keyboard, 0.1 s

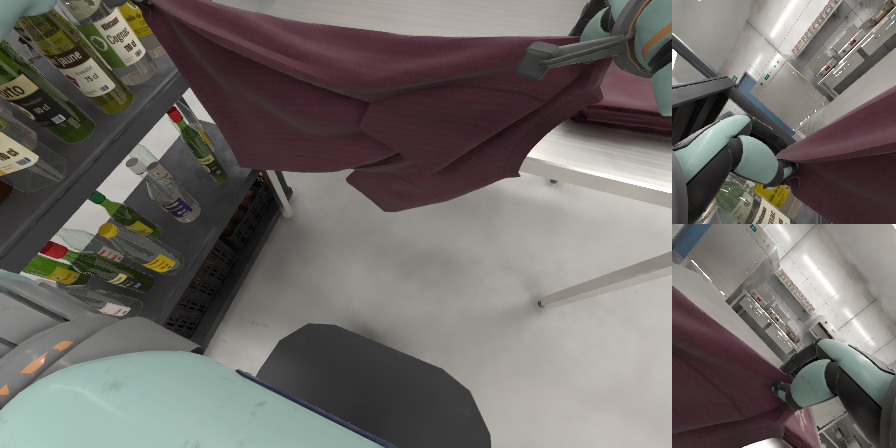R 241 199 295, 17 90 41, 33 -44 84, 0, tips 13 37 102, 17 49 105, 5 48 105. L -315 199 516, 3 87 50, -6 50 -87, 0, tips 16 -35 103, 19 -47 105, 8 -45 105. Base. Head 22 52. Camera 456, -7 89 45, 100 8 0

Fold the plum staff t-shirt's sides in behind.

-
